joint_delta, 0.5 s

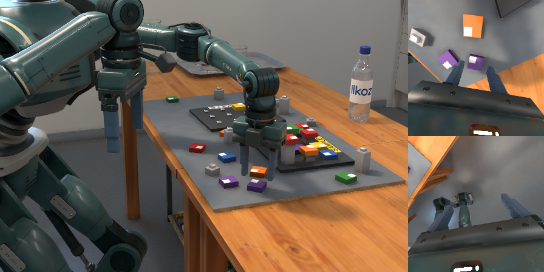R joints 82 71 -55 119 -78 115 -130, 355 -324 974, 0 0 -100, 0 -100 0, 110. L joints 87 -4 -97 47 -88 83 129, 556 -36 791, 0 0 -100, 98 -22 0, 52. Torso joints 280. Base. Camera 678 -1183 1308, -20 92 -35, 98 21 0

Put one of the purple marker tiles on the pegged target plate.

L477500489496489478499500 B500500500
